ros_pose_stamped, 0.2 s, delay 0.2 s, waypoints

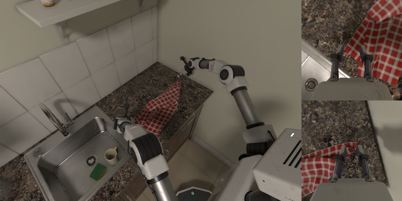R 739 -601 1005, 50 -13 -86, -26 -97 0, 30. L 736 -51 977, 37 -52 -77, -82 -57 0, 46. Camera 232 249 1835, 46 -45 -76, -72 -69 -3
right_pose: {position: {x: 0.7390, y: -0.6009, z: 1.0048}, orientation: {x: 0.955, y: -0.126, z: 0.266, w: 0.034}}
right_gripper: {position: 0.0298}
left_pose: {position: {x: 0.7361, y: -0.0510, z: 0.9769}, orientation: {x: 0.834, y: -0.435, z: 0.303, w: 0.156}}
left_gripper: {position: 0.0462}

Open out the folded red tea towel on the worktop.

right_pose: {position: {x: 0.7387, y: -0.6009, z: 1.0048}, orientation: {x: 0.956, y: -0.126, z: 0.263, w: 0.032}}
left_pose: {position: {x: 0.7387, y: -0.0589, z: 0.9439}, orientation: {x: 0.834, y: -0.436, z: 0.302, w: 0.156}}
